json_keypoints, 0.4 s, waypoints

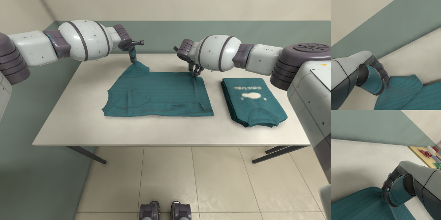R 883 -200 851, 1 -2 -100, 53 -85 2, 0, tips 22 49 152, 30 69 154, 6 69 153. L 953 220 907, 3 0 -100, -98 -17 -3, 0, tips 21 -55 151, 29 -70 154, 6 -67 153. Base. Head 0 56. Camera 183 0 1438, 56 0 -83, 0 -100 0
{"right": {"points": [882.6, -198.4, 971.5, 878.0, -191.8, 851.3, 888.5, -208.8, 851.6], "thumb": [21.8, 49.3, 151.9], "index": [29.9, 69.0, 154.0], "middle": [6.2, 68.7, 152.8]}, "left": {"points": [949.0, 219.7, 1027.3, 942.7, 218.2, 907.0, 962.4, 221.7, 907.6], "thumb": [21.5, -55.1, 150.9], "index": [28.8, -70.3, 154.5], "middle": [5.9, -66.9, 153.2]}, "base": [0.0, 0.0, 0.000], "head": [0.002, 0.981]}

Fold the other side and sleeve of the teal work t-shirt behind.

{"right": {"points": [882.6, -198.4, 971.4, 877.9, -191.7, 851.3, 888.6, -209.0, 851.6], "thumb": [22.8, 59.0, 148.8], "index": [29.5, 61.0, 150.9], "middle": [6.2, 67.4, 152.2]}, "left": {"points": [949.0, 219.7, 1027.2, 942.7, 218.3, 906.9, 962.4, 221.7, 907.5], "thumb": [24.4, -72.9, 143.0], "index": [28.7, -53.5, 147.6], "middle": [6.0, -61.6, 150.1]}, "base": [0.2, 0.0, 0.000], "head": [0.004, 0.979]}
